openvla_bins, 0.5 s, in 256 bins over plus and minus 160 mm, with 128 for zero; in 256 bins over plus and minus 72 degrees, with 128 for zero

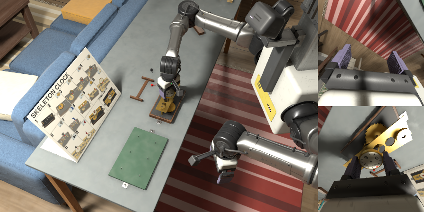R 45 -68 1366, 0 61 79, -79 48 -37, 57. L 197 193 934, 0 60 80, -13 -79 60, 94. Base. Camera 1946, 0 -60 -80

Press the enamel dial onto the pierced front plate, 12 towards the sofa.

128 137 139 128 128 128 131 128 128 128 128 128 128 255 128 128 128
